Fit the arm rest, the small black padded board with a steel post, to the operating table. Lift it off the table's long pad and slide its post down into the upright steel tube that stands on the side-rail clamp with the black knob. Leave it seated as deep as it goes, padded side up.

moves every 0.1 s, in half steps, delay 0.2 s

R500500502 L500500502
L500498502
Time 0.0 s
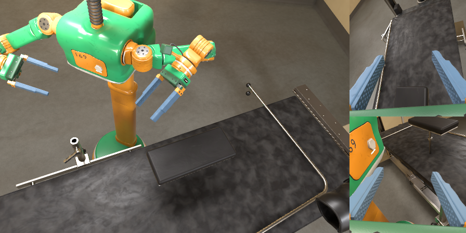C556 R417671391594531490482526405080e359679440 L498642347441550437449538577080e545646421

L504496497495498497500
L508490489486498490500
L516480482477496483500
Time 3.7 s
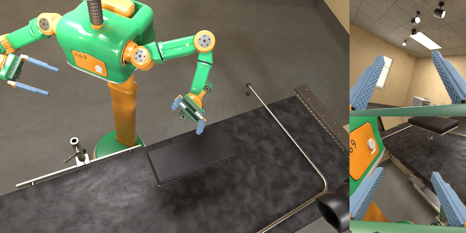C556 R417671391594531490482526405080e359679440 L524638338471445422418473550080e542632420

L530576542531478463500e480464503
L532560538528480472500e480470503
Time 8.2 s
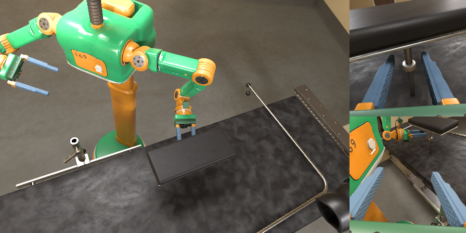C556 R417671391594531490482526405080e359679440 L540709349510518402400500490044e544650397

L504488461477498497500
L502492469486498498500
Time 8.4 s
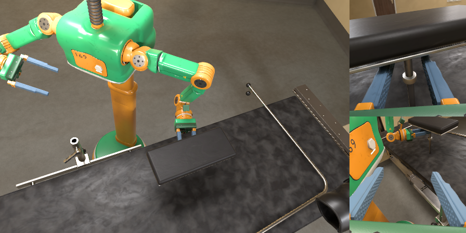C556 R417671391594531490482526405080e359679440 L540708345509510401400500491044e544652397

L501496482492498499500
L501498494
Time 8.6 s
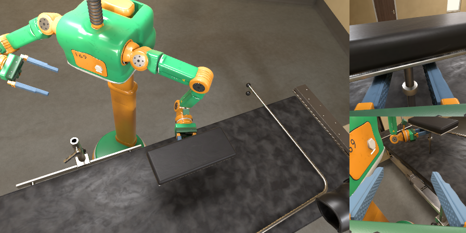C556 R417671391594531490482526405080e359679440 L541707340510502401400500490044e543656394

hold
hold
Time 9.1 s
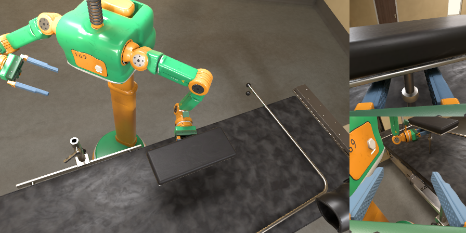C556 R417671391594531490482526405080e359679440 L541707339510500401401500490044e543656394

R474500518 L500498502500500500469
R458500530 L498486502
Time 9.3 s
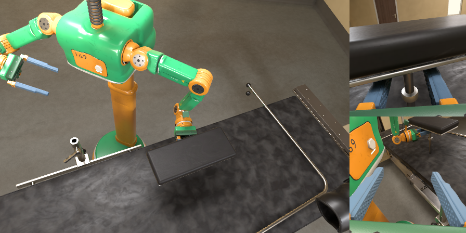C556 R417671391594531490482526405080e359679441 L541707338510500401401500490020e543656394

R443500539 L497472505
R432500546 L497452505
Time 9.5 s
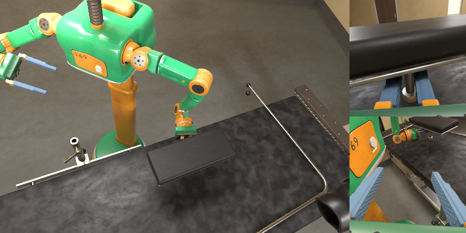C556 R415671393594531490482526405080e358679442 L541707338510500401401500490015e543656394

R427500551 L495434505498502500500
R429500551e493472535 L488418500496504501500
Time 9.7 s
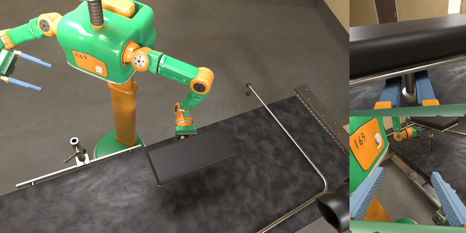C556 R407671397594531490481526405080e357676449 L541704338510501401401500490016e544651397

R436500548500498500500e491462534 L476412489496508499500
R451502535e492462527 L460414473496514499500
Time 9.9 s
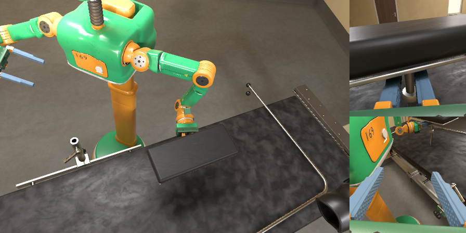C556 R401671401594531489481526405080e357675451 L541699338510502401401499490016e545647399

R465502525e492468517 L442418460496520501500
R482502515e495480507 L424430452494524501500
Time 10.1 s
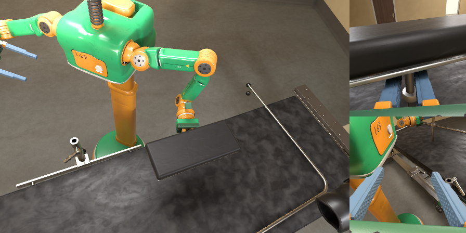C556 R393671406595531489481525405080e356670457 L538688336506502400400500494016e543635405

L412446450494530499500
R499500504 L404462451496534501500
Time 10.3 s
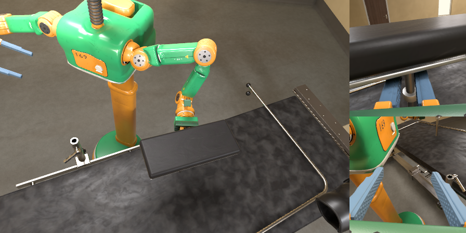C556 R390671408595531490481525405080e355668457 L533682332501503400400500499016e542632407

L401474456496536501500
L398482462496536501500
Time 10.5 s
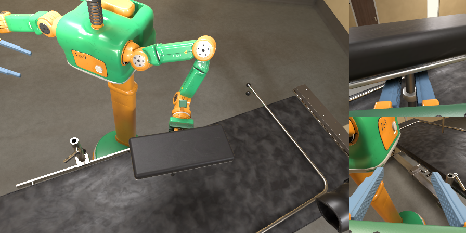C556 R390671408595531490482526405080e355667458 L524676326490502400400500510016e541630407

L394488469496536501500
L394492479496538503500
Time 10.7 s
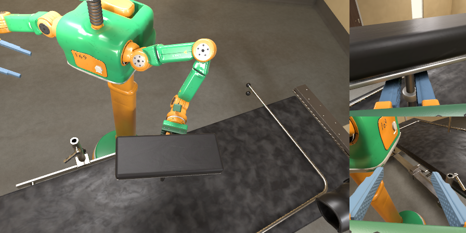C556 R390671408594531490482526405080e355667458 L510674319474502404403500526016e542633404

L398492491498538502500
L401492500498536502500
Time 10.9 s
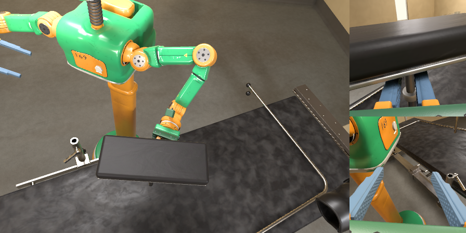C556 R390671408594532490482526405080e355667458 L499674315461502408408501539016e543637400

L402492510498538502500
L402492520498538502500
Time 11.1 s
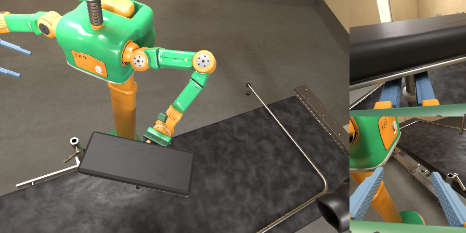C556 R390671408594531490482526405080e355667458 L488674314448502415415500552016e543641397

L407492528498536502500
L408492537498538502500
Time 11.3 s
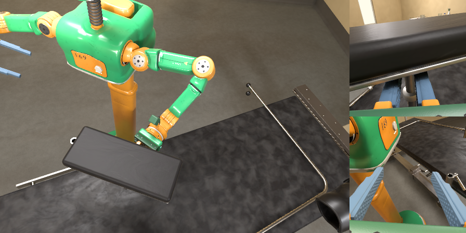C556 R390671408594531490482526405080e355667458 L477674315436502423423500564016e543645394

L410494547498538502500
L413494557498538502500
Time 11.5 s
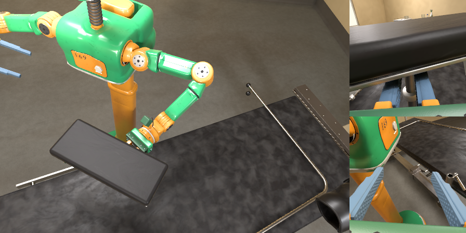C556 R390671408594531490482526405080e355667458 L467673318426502433433501574016e542649392

L417494567501538504500
L418494578501538504500
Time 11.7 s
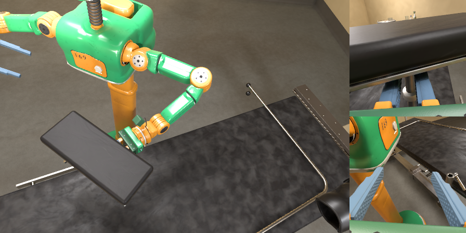C556 R390671408594531490482526405080e355667458 L458674323417502444444501583016e541653389

L421494586500536502500
L426494591500536502500
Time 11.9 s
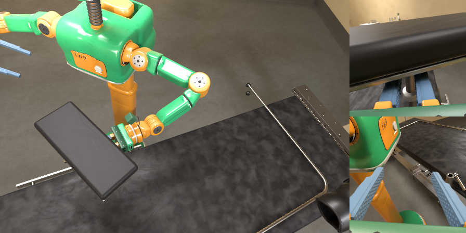C556 R390671408594531490482526405080e355667458 L449674330410502456456501590016e540657387

L431494595501536504500
L441496593503532504500e480514473
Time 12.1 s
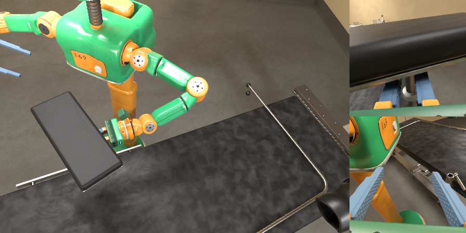C556 R390671408594531490482526405080e355667458 L442674336406503465465501594016e539658386

L450500586502528502500e480508473
L462504574500524502500e480510477
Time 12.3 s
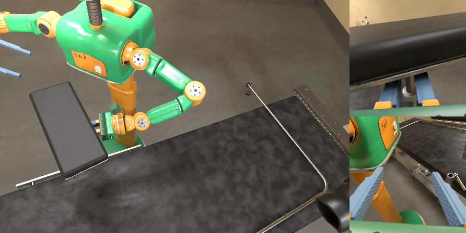C556 R389671408594531490482526405080e355667458 L433673348402502481481501598016e537662382

L470506561500518502500e481512481
L480508545502512502500e484510484
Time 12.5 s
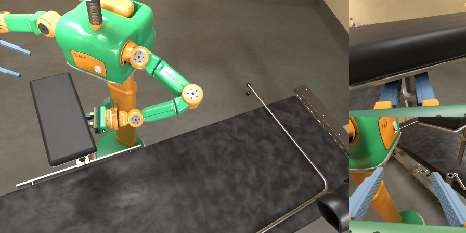C556 R389671408594531490482526405080e355667458 L429674355401503488488500599016e536662381

L487508534502510502500
hold
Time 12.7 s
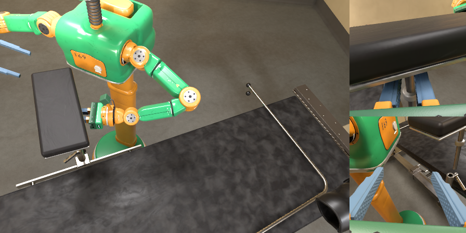C556 R389671408594531490482526405080e355667458 L425675362400502495495501600016e533664378

L499498508
hold
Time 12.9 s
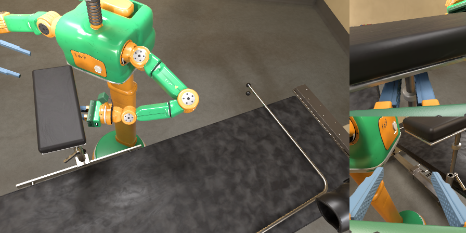C556 R389671408594531490482526405080e355667458 L424676364400502498498500600016e533664378

hold
hold
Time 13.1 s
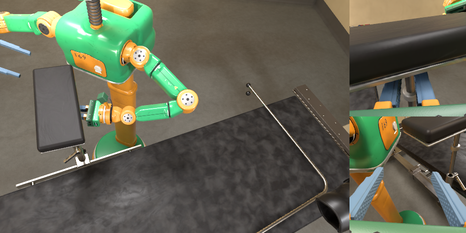C556 R389671408594531490482526405080e355667458 L424676365400502499499500600016e533664378

hold
R503500506
R505500507 L503498506
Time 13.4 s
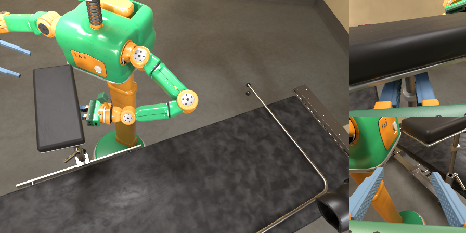C556 R389671408595531490482526405080e355667458 L424676365400502499499500600016e533664378

hold
hold
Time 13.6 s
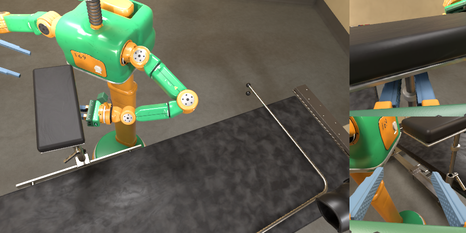C556 R389671409594531490482526405080e355668458 L424676365400502499499500600016e533665378

L503496504
hold
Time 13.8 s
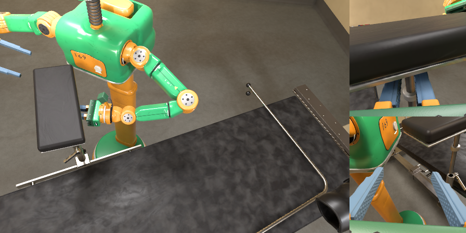C556 R390671409594531490482526405080e355668458 L424676365400502499499500600016e533665378

L502498502
L502506500498500500500
L502514500498500498500
L502516498499500496500
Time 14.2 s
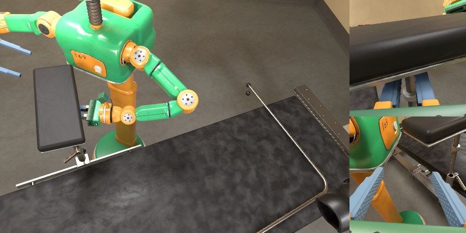C556 R390671409595531490482526405080e355668458 L424677365400502499499500600016e533665378

L504512497
L504504499
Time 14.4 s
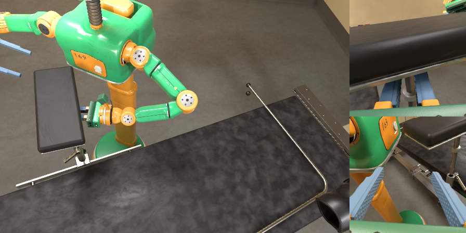C556 R390671409594531490482526405080e355668458 L424679365400503499499501600016e532665377

L502498502
hold
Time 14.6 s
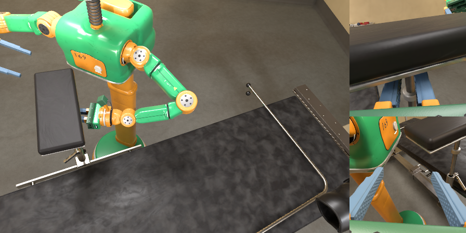C556 R390671409594531490482526405080e355668458 L424680364400504499499501600016e532665377

hold
L503498504
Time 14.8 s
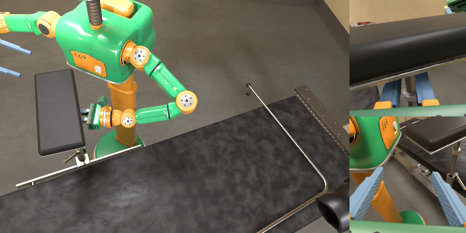C556 R390671409594531490482526405080e355668458 L424681364400504499499500600016e532665377

L503500506
L503504506e500498498
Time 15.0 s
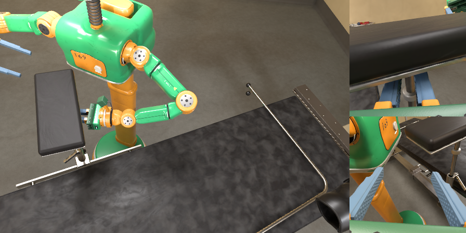C556 R390671409595531490482526405080e355668458 L424681364400504499499500600016e532665377

L503506506e497498496
L503508504e497500496
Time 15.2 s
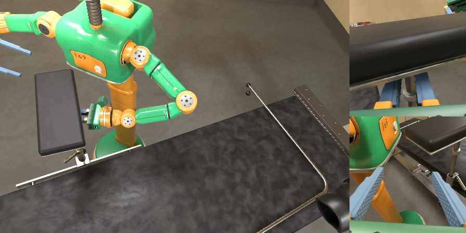C556 R390671409595531490482526405080e355668458 L424681364400504499499500600016e532665377

L503508504e495502497
L503508504
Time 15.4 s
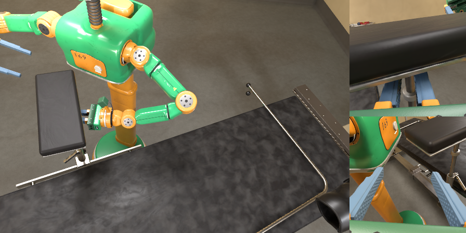C556 R390671409594531490482526405080e355668458 L424683365400504499499501600016e532665377

L503508504
R503500506 L503506504
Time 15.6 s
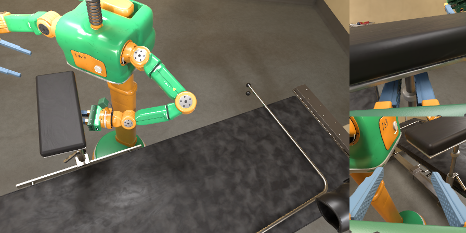C556 R390671409594531490482526405080e355668458 L424684365400504499499501600016e532665377

L502502502
hold
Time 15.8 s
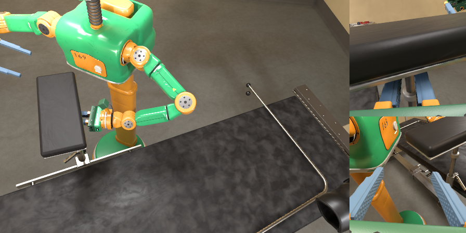C556 R390671409594531490482526405080e355668458 L424685365400504499499500600016e531666377

hold
L503508504
